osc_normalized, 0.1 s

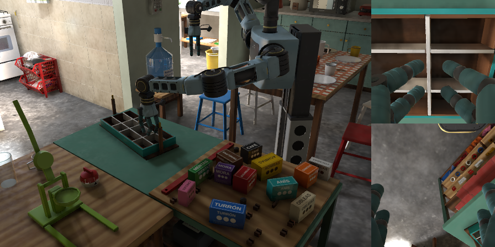R 385 -262 304, 0 0 -100, 0 100 0, 112, tips 19 -66 131, 19 66 131, -19 66 131, -19 -66 131. L 602 205 70, 1 -1 -100, -62 79 -1, 21, tips 18 18 131, 19 -18 131, -19 -19 131, -19 18 131. Base. Camera 432 1554 779, 1 -89 -45, -100 0 -2

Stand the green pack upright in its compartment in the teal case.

[0.000, 0.000, 0.000, 0.000, 0.000, 0.000, -1.00, 0.000, 0.000, 0.000, 0.000, 0.000, 0.000, 0.000, 0.000, 0.000, 0.000, 0.000, 0.000, -0.051, 0.070, 0.132, 0.004, 0.005, 0.009, 0.63, 0.000, 0.000, 0.000, 0.000, 0.000, 0.000, 0.000, 0.000, 0.000, 0.000, 0.000, 0.000, 0.000, 0.000, 0.000]
